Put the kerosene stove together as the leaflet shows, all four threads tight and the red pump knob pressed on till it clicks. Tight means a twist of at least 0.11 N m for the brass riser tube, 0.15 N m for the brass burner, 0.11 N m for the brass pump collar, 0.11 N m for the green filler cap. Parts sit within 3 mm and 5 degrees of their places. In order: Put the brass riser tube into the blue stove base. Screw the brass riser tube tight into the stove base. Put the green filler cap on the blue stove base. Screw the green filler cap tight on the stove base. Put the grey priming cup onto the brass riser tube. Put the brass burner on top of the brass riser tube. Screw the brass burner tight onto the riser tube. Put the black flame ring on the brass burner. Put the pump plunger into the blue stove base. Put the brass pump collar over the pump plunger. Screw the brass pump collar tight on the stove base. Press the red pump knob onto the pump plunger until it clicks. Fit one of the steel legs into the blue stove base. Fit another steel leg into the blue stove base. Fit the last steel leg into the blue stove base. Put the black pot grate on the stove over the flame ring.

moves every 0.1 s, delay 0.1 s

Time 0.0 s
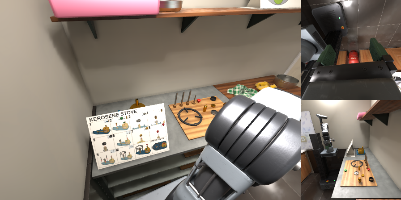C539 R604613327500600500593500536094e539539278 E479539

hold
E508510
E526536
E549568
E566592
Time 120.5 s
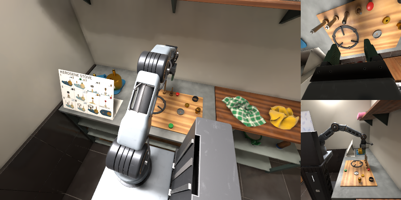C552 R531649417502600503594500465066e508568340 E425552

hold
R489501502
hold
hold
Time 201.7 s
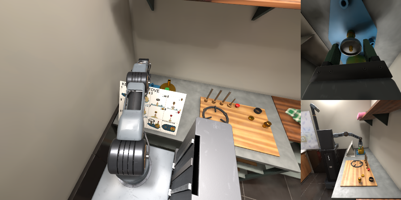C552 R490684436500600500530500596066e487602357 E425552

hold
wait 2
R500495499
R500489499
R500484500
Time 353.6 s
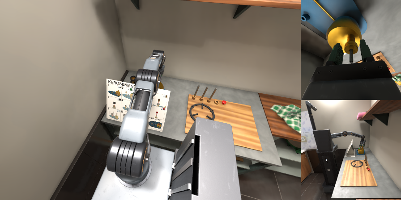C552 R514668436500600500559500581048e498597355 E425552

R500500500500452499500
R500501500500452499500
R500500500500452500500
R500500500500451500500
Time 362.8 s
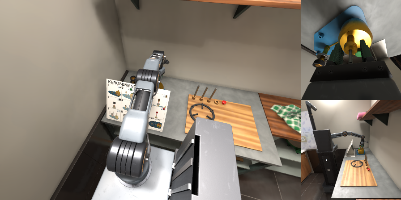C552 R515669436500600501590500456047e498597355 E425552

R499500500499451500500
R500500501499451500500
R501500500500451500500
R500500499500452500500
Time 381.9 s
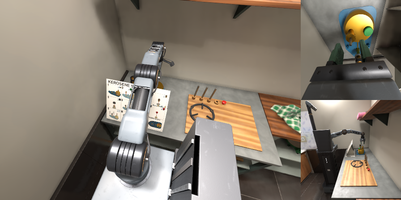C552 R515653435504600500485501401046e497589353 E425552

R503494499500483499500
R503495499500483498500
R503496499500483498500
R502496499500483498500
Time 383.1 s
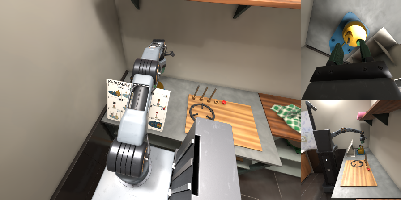C552 R519648434508599507560501420046e498580350 E425552

R501498500501483499500
R502498501502483499500
R502498500502483499500
R502498500501483498500
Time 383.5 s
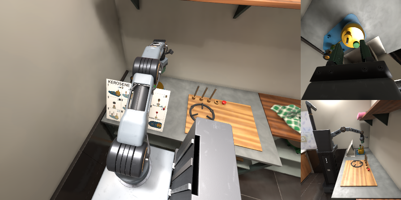C552 R520647435507599512579501438046e498577348 E425552

R502497500501484498500
R502498500502484499500
R502498499501485499500
R501499499501488499500
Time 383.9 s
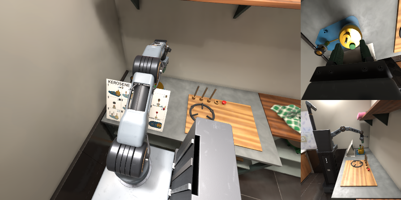C552 R520646435506599515592500460046e499575347 E425552

R500499500501491500500
R501499499500494500500
hold
R500500500500499500500
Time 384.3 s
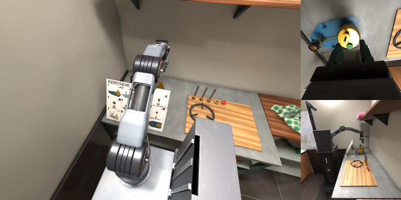C552 R521646434505598517596500471046e499574347 E425552

hold
hold
hold
B495500500
B486500500
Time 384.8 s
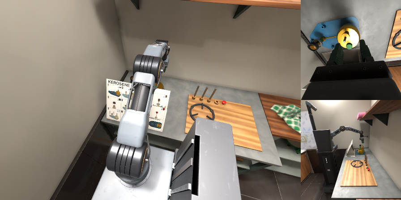C552 R521646434505598517596500472046e500574346 E425552

B476500500
B466500500
B457500500
B450500500
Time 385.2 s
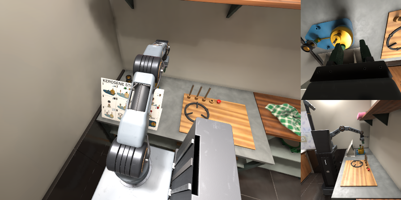C552 R521646434505598517596500472046e500574346 E425552

B444500500
B438500501
B435500501
B432500501
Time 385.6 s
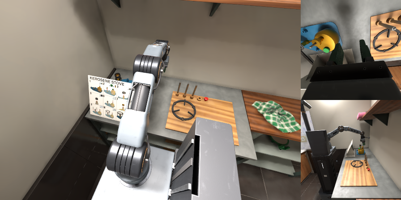C552 R521646434505598517596500472046e499574346 E425552

R500500500 B432500500
B434500500
B436500500
B440500501
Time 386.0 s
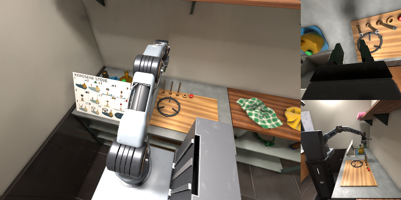C552 R521646435505598517596500472046e499574347 E425552

B447500500
B455500500
B462500500
B471500500
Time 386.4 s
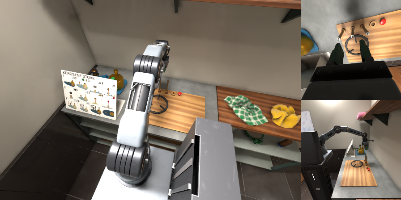C552 R520646435505598517596500472046e499574347 E425552

B481500500
B492500500
hold
hold
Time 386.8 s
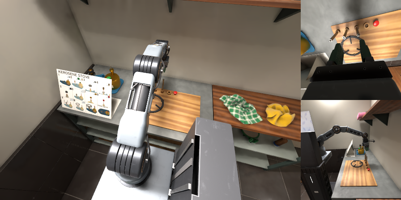C552 R521646435505598517596500472046e499574347 E425552

hold
hold
R511504496500501500505
R522510492500503500500
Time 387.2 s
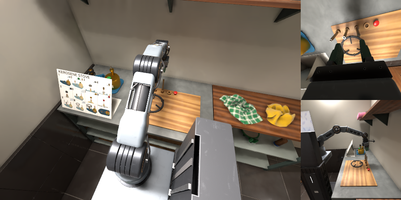C552 R522646434505598517596500471046e500574346 E425552

R529514491500504500500
R530517491500505500500
R532520490500505500497
R533522490500505500500
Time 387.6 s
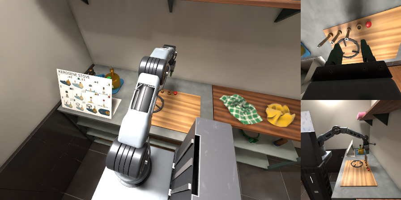C552 R536654430506598516594500465051e506577346 E425552

R531526490500505500500
R527529491500504500507
R522533493500504500500
R517536495500504500500
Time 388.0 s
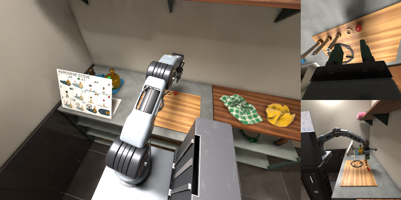C552 R548667426506599516591501458048e513584347 E425552

R514537496500503499500
R511536497500502499500
R507533498
R504530499
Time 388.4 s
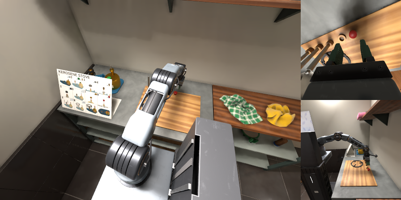C552 R552683425508599515590500455048e516595349 E425552

R502525500
R501520500
R501510500
hold
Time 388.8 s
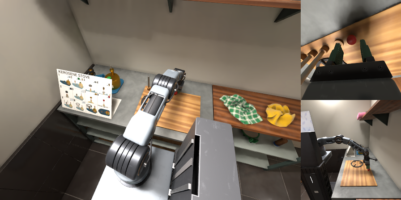C552 R553691424508599515590500455048e517602350 E425552

hold
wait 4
R500502501500500500495
R501504501
R502506500
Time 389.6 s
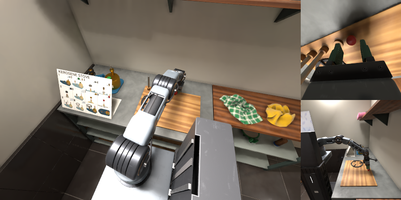C552 R553692425508599515590500455048e517603350 E425552

R502507500
R501508501500500500495
R501508501
R501508500
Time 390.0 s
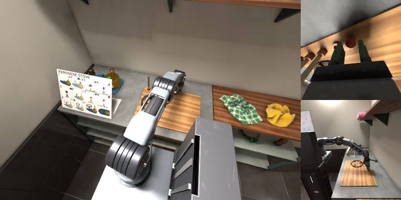C552 R554695425508599515590500455038e517607350 E425552

R501507501
R501508501
R500507501
R500506501
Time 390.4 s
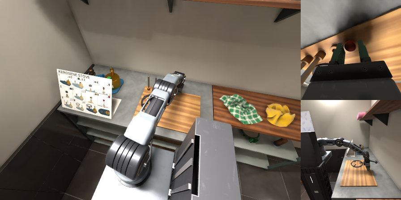C552 R555698425508599515590500455038e518611350 E425552

R500505501
R500504501
R500503500
hold
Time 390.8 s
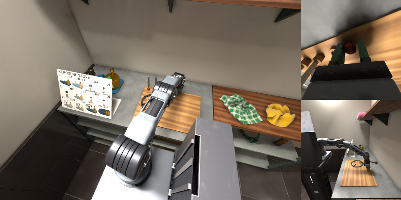C552 R554700426508599515590500455038e517613350 E425552

R500500500
hold
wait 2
R500500500501500500462
hold
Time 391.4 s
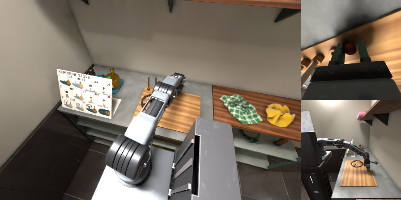C552 R554701426508598516590500456038e518613350 E425552

hold
R499500500
hold
hold
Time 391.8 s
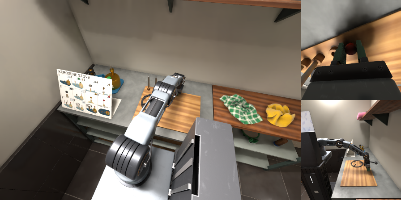C552 R554700426508598516590500455029e517612350 E425552

hold
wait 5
R500484499
R499469499
R498459500
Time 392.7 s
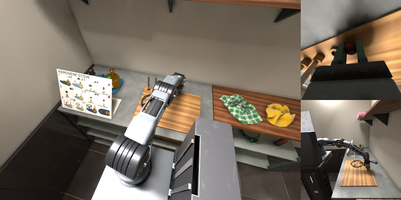C552 R554696425508598516590500456028e517606350 E425552

R496458500499499500500
R495455501
R493455501499499500500
R489457503500498501500
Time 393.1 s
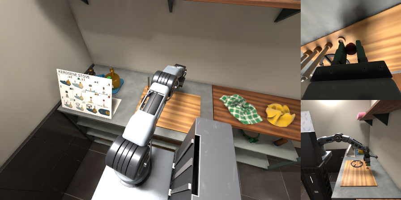C552 R552677426508598516590500456028e515591348 E425552

R484460504500498501500
R478464504500496500500
R473469505500493500500
R468472507500492500500
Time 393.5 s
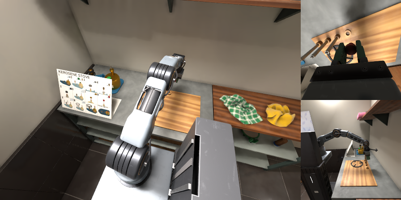C552 R545660427507598517592500461028e510580346 E425552

R463475510500492500500
R460480511500492500500
R458484512500492500500
R457488513500492500500
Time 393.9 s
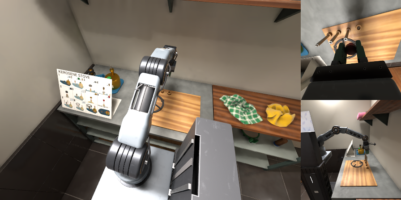C552 R528650432505598517596500473028e502575346 E425552

R456490513500492500500
R456493513500492500500
R458495513500492500500
R462497511500493501500
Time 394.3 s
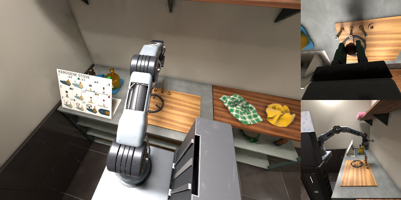C552 R509646438503598518599500485028e493576348 E425552

R467498509500494501500
R473498507500496500500
R478499506500497500500
R487499504
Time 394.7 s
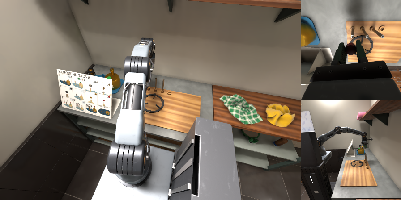C552 R495645441501598518600500493028e488578350 E425552

hold
hold
hold
hold
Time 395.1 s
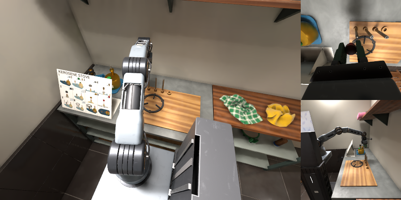C552 R493645442501598518600500494028e487579350 E425552

B504500498
B508500496
B507500496
B506500498
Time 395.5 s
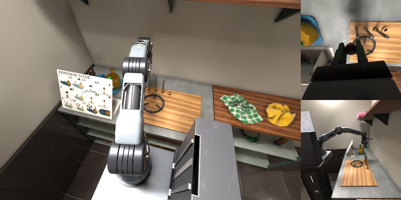C552 R493645442501598518600500494028e488579350 E425552

B512500499
B523500499
B535500499
B545500499
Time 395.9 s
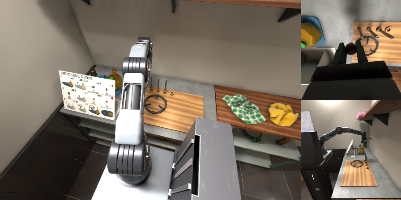C552 R493645442501598518600500494028e487579350 E425552

B553500499
B558500499
B563500498
B564500498
